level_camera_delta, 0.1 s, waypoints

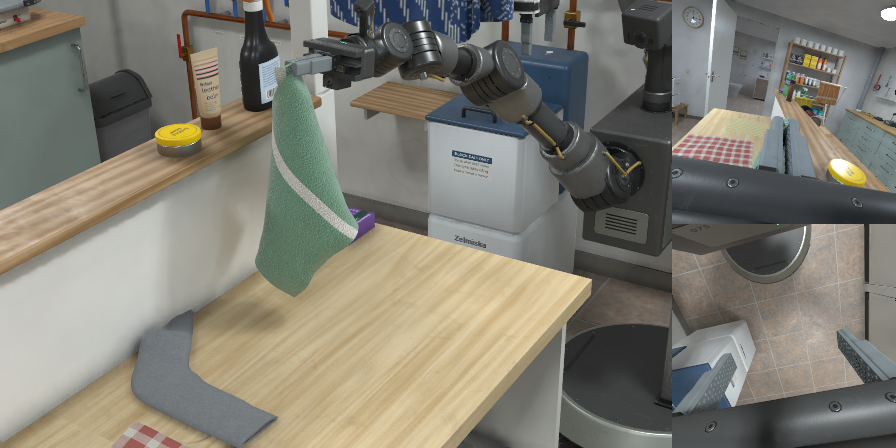R 425 673 2235, 0 100 0, -57 0 -82, 110. L -80 468 1478, -66 -12 -74, -74 0 67, 5. Camera 879, -2 44 90, 100 4 0

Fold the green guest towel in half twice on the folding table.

R500500500 L500500500500499500495
